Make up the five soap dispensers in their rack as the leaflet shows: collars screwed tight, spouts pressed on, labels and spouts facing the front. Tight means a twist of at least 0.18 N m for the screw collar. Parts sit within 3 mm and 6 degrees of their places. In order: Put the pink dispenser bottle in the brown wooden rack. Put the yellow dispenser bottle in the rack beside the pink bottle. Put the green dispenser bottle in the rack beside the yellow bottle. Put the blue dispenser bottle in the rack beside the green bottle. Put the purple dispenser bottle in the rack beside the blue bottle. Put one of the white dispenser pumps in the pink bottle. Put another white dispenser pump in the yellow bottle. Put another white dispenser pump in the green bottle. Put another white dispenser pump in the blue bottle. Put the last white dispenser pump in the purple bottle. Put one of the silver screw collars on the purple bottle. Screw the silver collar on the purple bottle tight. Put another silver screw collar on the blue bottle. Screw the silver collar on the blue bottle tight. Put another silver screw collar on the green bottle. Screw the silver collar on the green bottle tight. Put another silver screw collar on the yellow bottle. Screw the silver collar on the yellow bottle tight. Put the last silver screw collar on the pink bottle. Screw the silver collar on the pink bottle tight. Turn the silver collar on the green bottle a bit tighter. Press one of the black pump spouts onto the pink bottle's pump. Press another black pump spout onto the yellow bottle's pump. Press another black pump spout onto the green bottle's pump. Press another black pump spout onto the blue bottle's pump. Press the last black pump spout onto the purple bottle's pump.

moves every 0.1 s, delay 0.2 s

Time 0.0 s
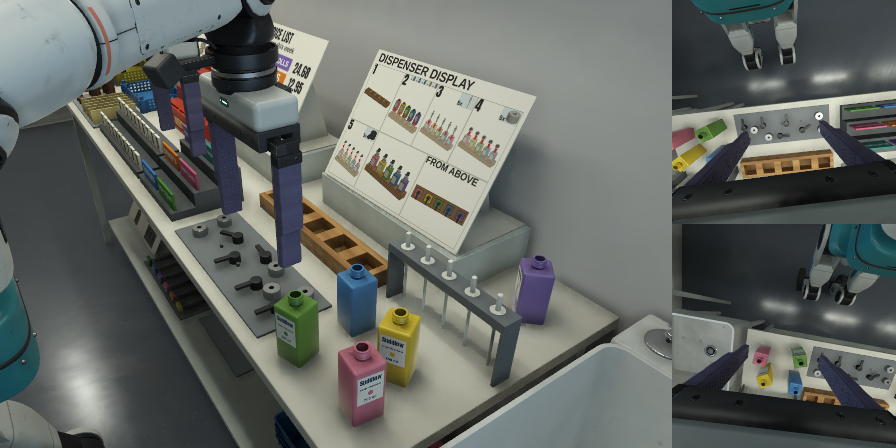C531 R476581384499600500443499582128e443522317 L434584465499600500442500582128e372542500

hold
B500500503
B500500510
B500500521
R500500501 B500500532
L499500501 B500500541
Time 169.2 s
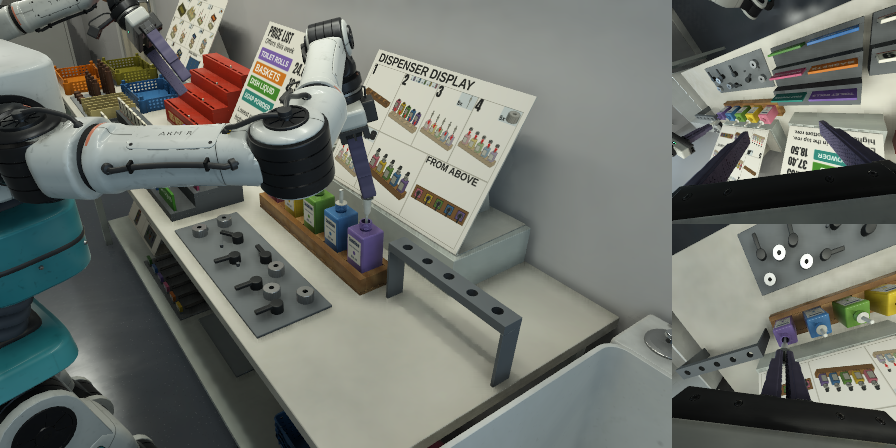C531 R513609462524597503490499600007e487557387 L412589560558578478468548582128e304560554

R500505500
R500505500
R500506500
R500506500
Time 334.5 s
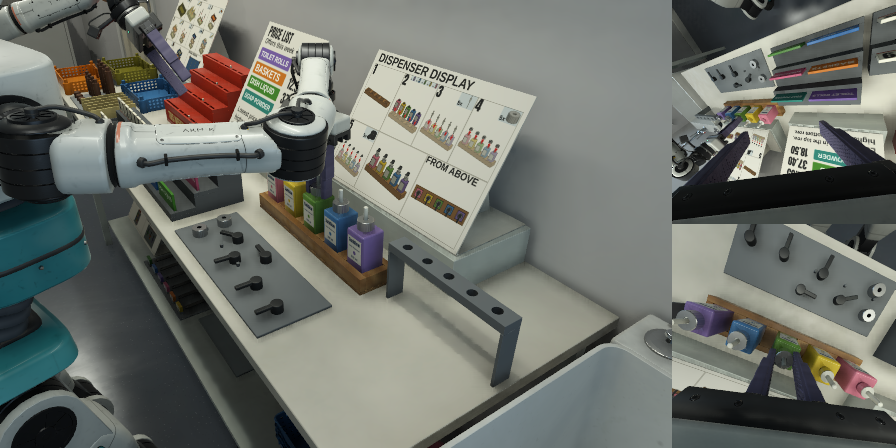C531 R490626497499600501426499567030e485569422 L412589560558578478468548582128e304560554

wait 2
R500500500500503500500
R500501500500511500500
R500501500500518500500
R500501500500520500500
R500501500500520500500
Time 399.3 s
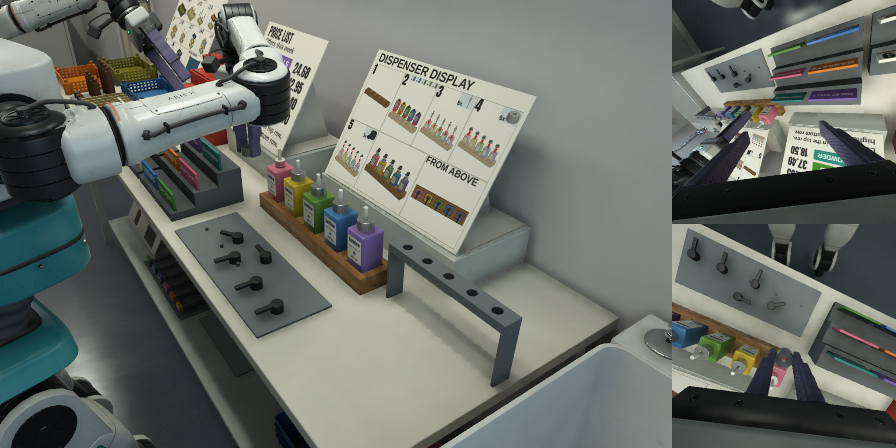C531 R455611522499600499421500561031e470558449 L412589560558578478467548582128e303560554

R526499518500485499500
R523502516500487499500
R514506510501491499500
R505509504501495499500
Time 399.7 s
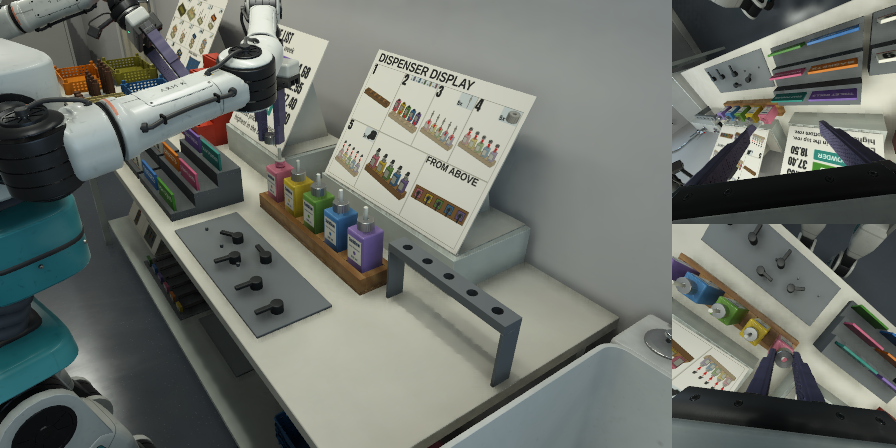C531 R466610530499600498409500542031e464555456 L412589560558578478467548582128e303560554

hold
R500502500
hold
hold
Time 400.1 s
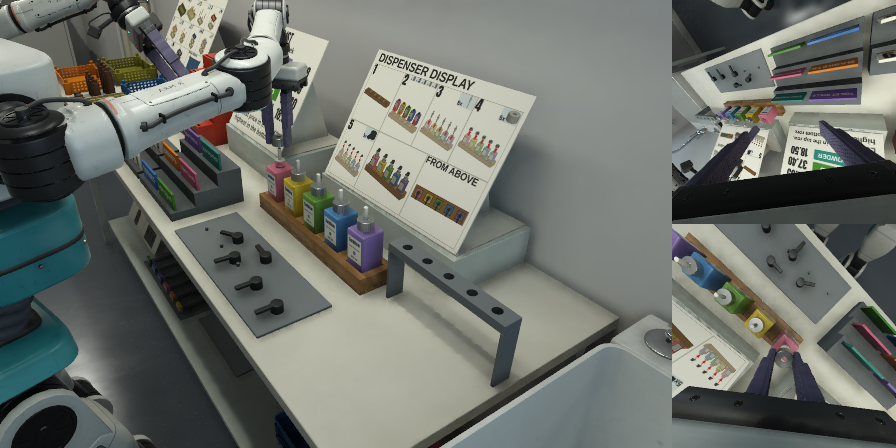C531 R467612531500600499407500538031e463556456 L412589560558578478468548582128e303560554

hold
R500502501500500501500
R500504502501500501500
R499505501
R500505500
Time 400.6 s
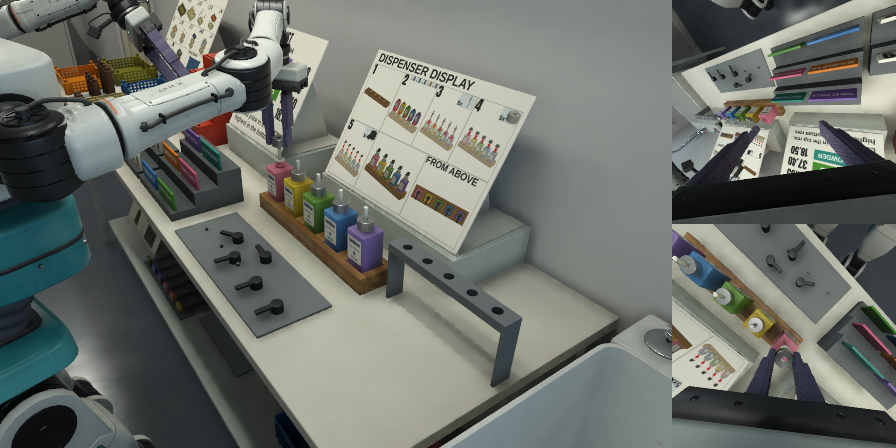C531 R467613531499600500407499538031e463557456 L412589560558578478468548582128e303560554

R500505500
R500505501
R500505501
R500505500
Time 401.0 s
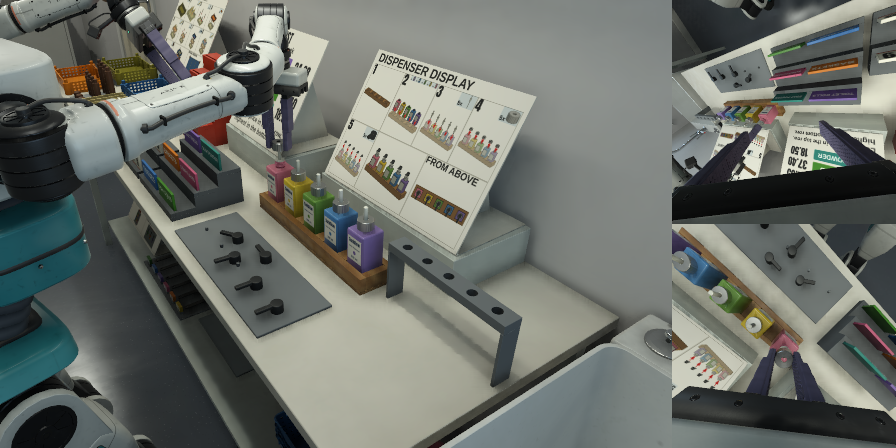C531 R467616531499600500408499538031e464558456 L412589560558578478468548582128e303560554

R500505500
R500505500
R500504500
R500503500
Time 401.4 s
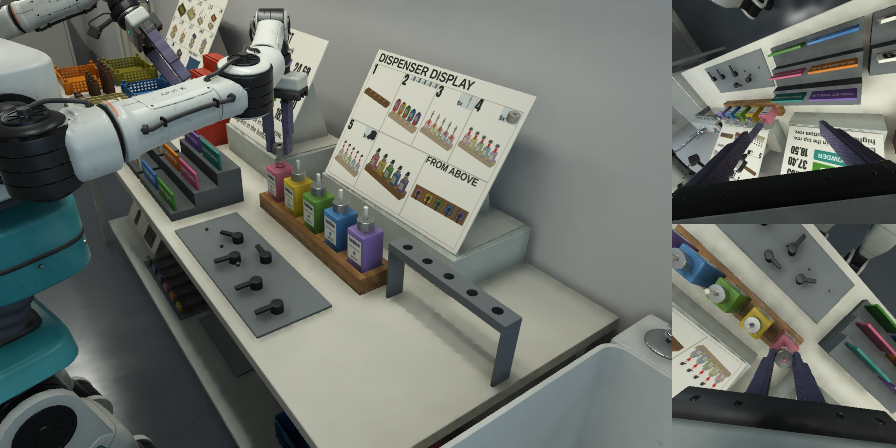C531 R467618531499600500407499538031e464559456 L412589560558578478468548582128e303560554

R500502500
R500502500
R500502500
R500503500
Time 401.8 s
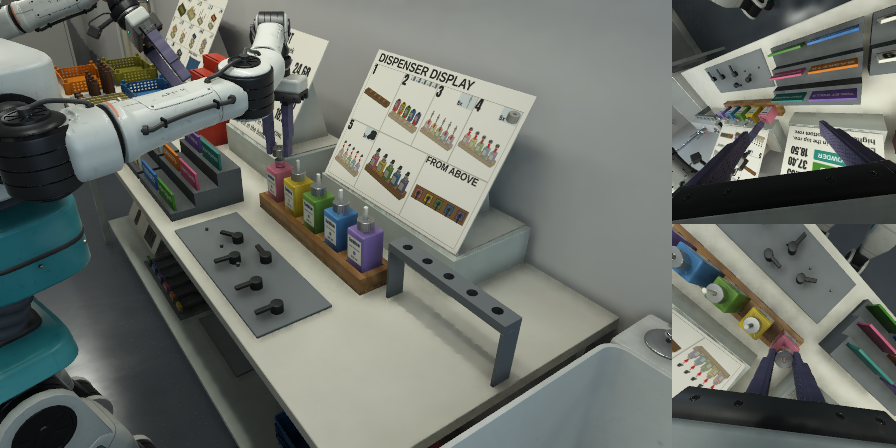C531 R467619531499600500407499538031e464560456 L412589560558578478468548582128e303560554

R500503500
R500503500
R500503500
R500503500
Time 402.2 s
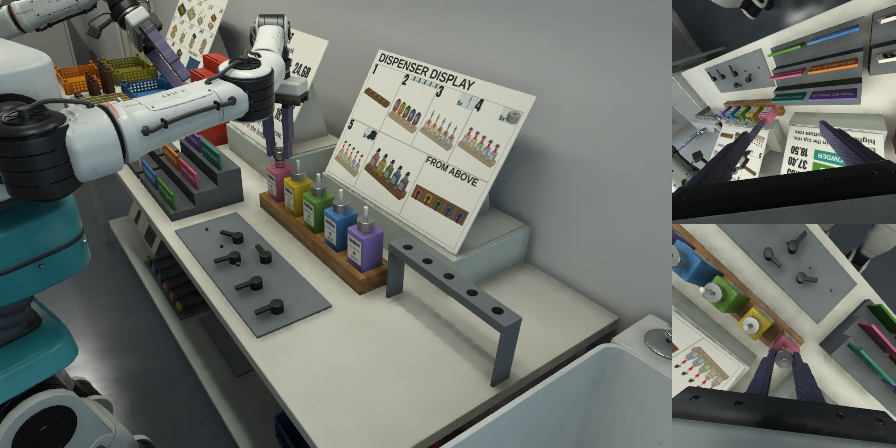C531 R467620531499600500407499538031e464561456 L412589560558578478468548582128e303560554

R500502500
R500502500
hold
R500501500
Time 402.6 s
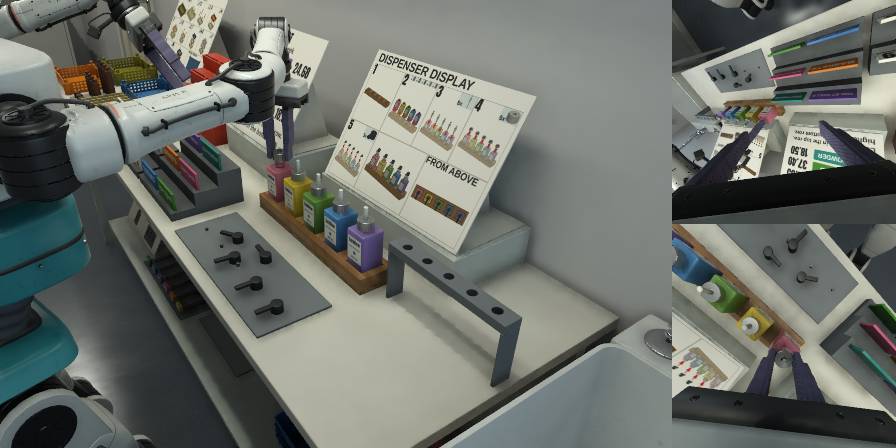C531 R467621531499600500407499538031e464561456 L412589560558578478468548582128e303560554

R500502500
hold
R500502500
hold
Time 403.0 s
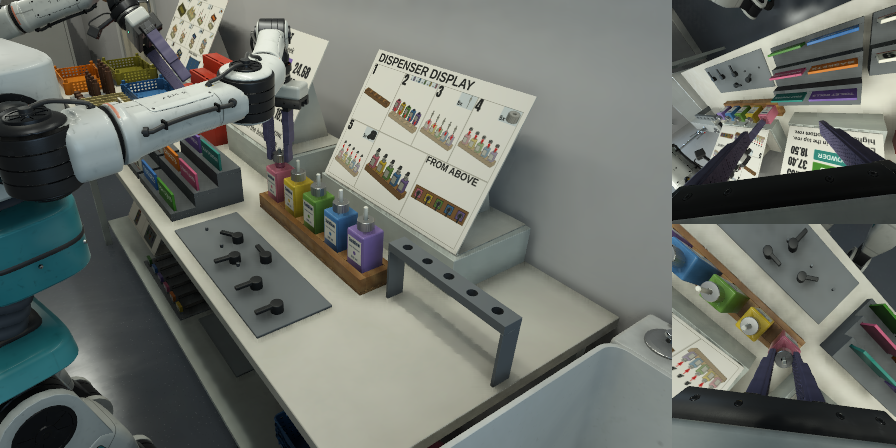C531 R467622531499600500407499538031e464561455 L412589560558578478468548582128e303560554

R500502500
hold
R500502500
hold
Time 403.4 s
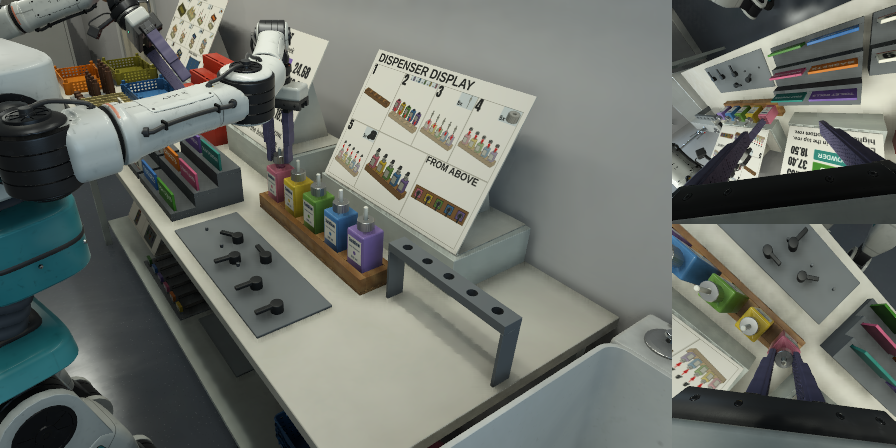C531 R467623531499600500407499538031e464562455 L412589560558578478468548582128e303560554

R500501500
R500502500
R500503500
hold
R500500500
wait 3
